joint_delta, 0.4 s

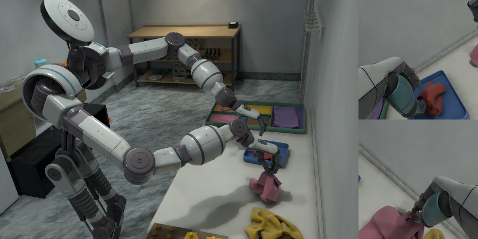R joints 74 21 -62 72 18 -64 49, 939 -75 142, 20 -12 -97, 98 1 20, 0, tips 21 48 154, 32 64 156, 5 59 153. L joints 110 43 -126 87 31 -29 86, 873 259 139, 24 -3 -97, -97 11 -24, 36, tips 21 -30 153, 30 -86 155, 6 -86 154. Torso joints 531. Base. Camera 842 -1306 1024, -21 87 -45, 98 20 -7

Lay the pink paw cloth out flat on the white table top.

R498518519541521488498500t505535484i496475488m501493495 L500500500500500500500501t500500500i500499500m500500500 B500500500
